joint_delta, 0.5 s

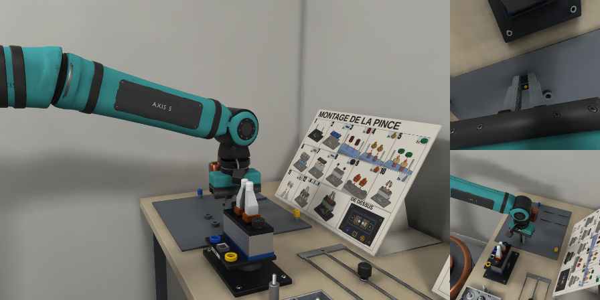R joints -2 2 105 0 73 -73, 667 21 32, 0 0 -100, -96 26 0, 13. Camera 221 -653 364, 52 83 -19, 85 -53 -1

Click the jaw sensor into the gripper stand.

R512479454500569617487
